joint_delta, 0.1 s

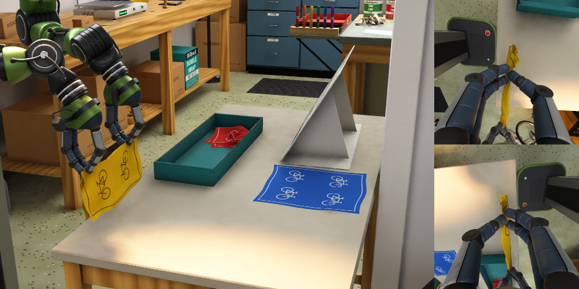R joints -34 -24 119 -24 -63 -141, 339 -93 151, 0 0 -100, -100 0 0, 0, tips 0 -8 146, 12 5 147, -12 4 147. L joints -35 -24 120 -24 -63 -140, 338 91 152, 0 0 -100, 100 0 0, 0, tips 0 9 145, 12 -3 146, -12 -3 147. Torso joints 795. Base. Camera 1006 -1127 621, -32 89 -34, 94 33 -1

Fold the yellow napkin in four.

Rt500509496i500494497m500492497 L500500500500500500501t500493497i500504498m500507497 B500500500
